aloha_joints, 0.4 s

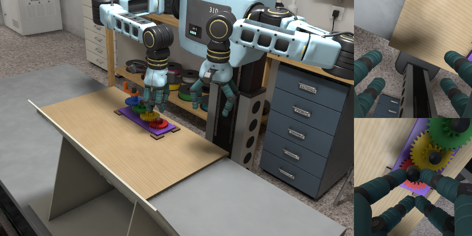R joints 89 9 -93 99 -92 88 61, 374 53 94, 0 0 -100, -87 -49 0, 12, tips 18 -14 131, 19 14 131, -19 8 131, -19 -4 131. L joints 88 76 -78 138 -83 97 -4, 333 243 162, 0 -1 -100, 41 -91 1, 69, tips 18 43 131, 19 -42 131, -19 -43 131, -19 42 131. Torso joints 730. Base. Camera 1020 806 608, -61 -62 -49, -73 68 4
[1.542, 1.325, -1.360, 2.400, -1.441, 1.690, -0.063, 0.61, 0.018, 0.043, 0.131, 0.019, -0.042, 0.131, -0.019, -0.043, 0.131, -0.019, 0.042, 0.131, 1.545, 0.161, -1.618, 1.737, -1.607, 1.527, 1.070, 0.11, 0.018, -0.014, 0.131, 0.019, 0.014, 0.131, -0.019, 0.008, 0.131, -0.019, -0.004, 0.131, 0.730, 0.000, 0.000, 0.000]

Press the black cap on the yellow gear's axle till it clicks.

[1.513, 1.448, -1.363, 2.404, -1.467, 1.679, -0.185, 0.62, 0.018, 0.043, 0.131, 0.019, -0.043, 0.131, -0.019, -0.043, 0.131, -0.019, 0.043, 0.131, 1.515, 0.094, -1.642, 1.721, -1.638, 1.499, 1.206, 0.00, 0.018, -0.010, 0.129, 0.019, 0.009, 0.129, -0.019, 0.002, 0.128, -0.019, 0.002, 0.127, 0.730, 0.000, 0.000, 0.000]
